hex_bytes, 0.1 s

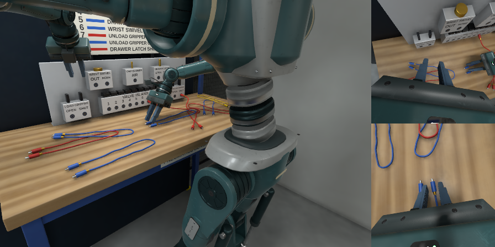R -142 323 836, -39 82 -42, -74 0 67, 26. L -364 116 719, -16 83 53, 96 0 29, 26. Base. Camera 345, 1 38 93, 100 -3 0

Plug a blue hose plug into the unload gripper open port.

7F8801812800800800C45800800800800800800C44800800800
